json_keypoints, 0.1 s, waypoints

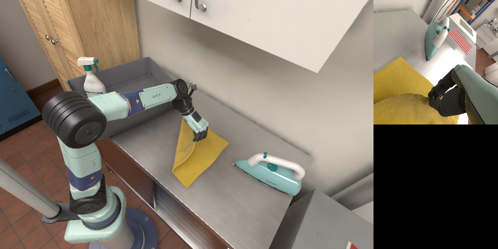R 445 219 119, 3 -2 -100, 81 -59 3, 0, tips 13 38 124, 21 51 126, 5 52 126, -13 47 122, -28 49 109. Camera 290 -301 807, 12 64 -76, 99 -9 8
{"arm": {"points": [441.2, 221.1, 239.0, 436.8, 224.9, 118.7, 452.9, 213.1, 119.4], "thumb": [13.1, 38.3, 124.4], "index": [21.2, 50.8, 125.8], "middle": [4.6, 52.1, 126.2], "ring": [-12.7, 47.3, 121.9], "little": [-27.7, 49.0, 108.8]}}

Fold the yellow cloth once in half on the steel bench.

{"arm": {"points": [453.5, 172.9, 220.8, 450.5, 178.0, 100.5, 462.1, 161.8, 101.2], "thumb": [18.7, 68.4, 110.0], "index": [19.6, 33.6, 117.9], "middle": [4.9, 41.7, 120.8], "little": [-27.7, 49.7, 109.2]}}
